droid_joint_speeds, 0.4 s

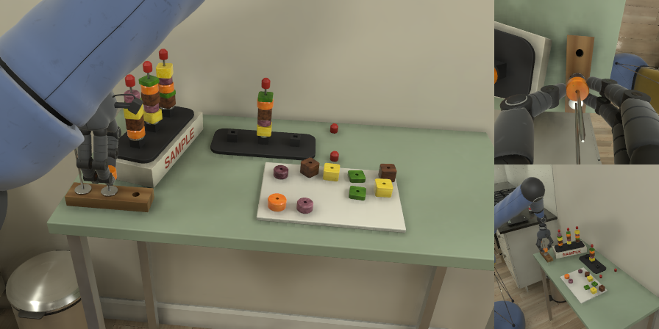R joints -39 136 36 137 -56 16 -4, 529 -282 80, -3 1 -100, -100 9 3, 27, tips 0 -26 176, 15 25 178, -15 21 178. Torso joints 605. Base. Camera -336 -565 674, 83 0 -56, 1 -100 1

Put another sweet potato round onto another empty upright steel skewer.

[-0.09, 0.01, -0.02, 0.00, 0.04, -0.10, 0.00, 0.93, 0.000, -0.002, 0.000, 0.000, -0.002, -0.002, 0.000, 0.001, -0.001, -0.001, 0.000, 0.000, 0.000]
